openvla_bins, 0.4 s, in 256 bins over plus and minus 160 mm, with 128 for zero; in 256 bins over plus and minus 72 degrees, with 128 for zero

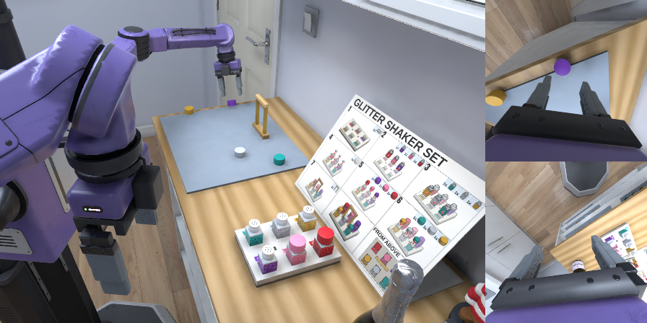R -133 102 420, 0 81 59, 9 -59 81, 94. L -43 -271 1368, 13 88 46, 97 -2 -23, 56. Base. Camera 654, 1 -81 -59

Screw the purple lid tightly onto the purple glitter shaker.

128 128 128 128 128 128 255 127 126 132 128 127 126 152 128 128 128
